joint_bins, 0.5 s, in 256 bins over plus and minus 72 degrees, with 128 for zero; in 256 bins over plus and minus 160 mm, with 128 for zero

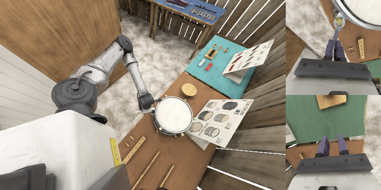R joints 26 1 -147 126 -147 95 -50, -151 -109 133, -28 -24 -93, -45 89 -9, 27. L joints 67 59 -117 132 -135 66 78, 277 251 177, 1 0 -100, -15 -99 0, 9. Torso joints 760. Base. Head 70 64. Camera 182 58 868, 15 41 -90, 94 -35 0

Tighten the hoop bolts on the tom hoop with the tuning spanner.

128 128 128 128 128 128 128 73 129 129 127 128 129 127 123 0 128 128 128 128 128 128
